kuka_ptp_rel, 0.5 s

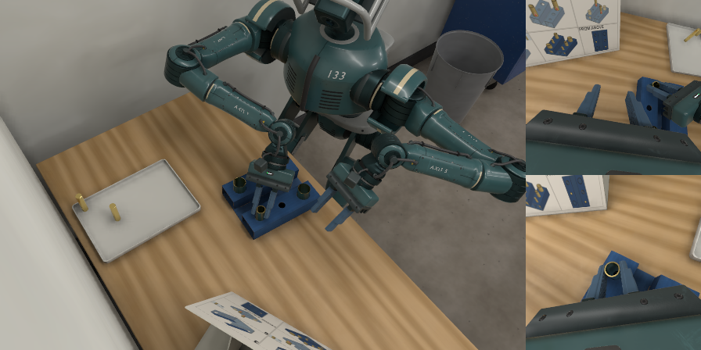R joints 101 7 -101 109 54 -75 -90, 455 92 68, 64 22 -74, 35 -94 2, 23. L joints 105 79 -82 135 82 -70 -141, 427 248 173, 64 -23 -74, -34 -94 0, 46. Torso joints 254. Base. Camera 959 443 1099, -47 -33 -82, -62 78 4

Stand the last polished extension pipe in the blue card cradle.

R: PTP_REL {A1 -0.47, A2 -0.09, A3 -0.44, A4 -0.05, A5 -0.66, A6 0.19, A7 0.31}
R: GRIP(36.2)
